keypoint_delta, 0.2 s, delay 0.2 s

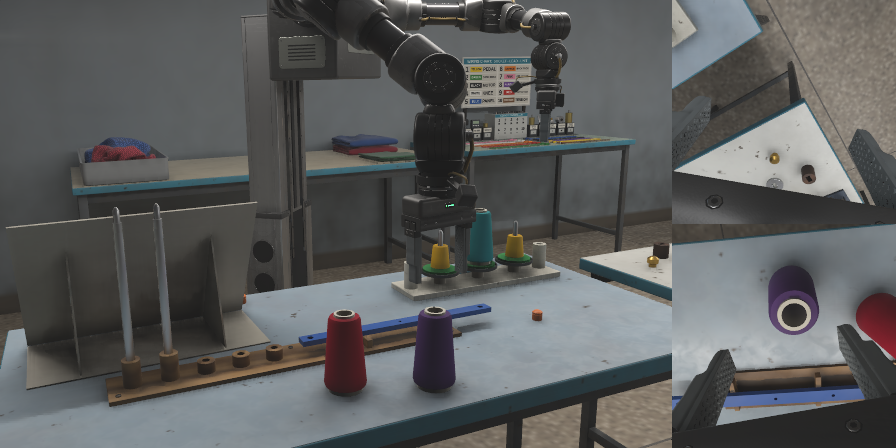R 155 294 959, 1 100 1, -86 1 -52, 82. L 570 161 1763, 0 100 0, 35 0 94, 110. Camera 485, 0 22 98, 100 2 0

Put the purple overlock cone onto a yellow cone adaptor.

R495532488500499500500499501 L501500500499501501499501501
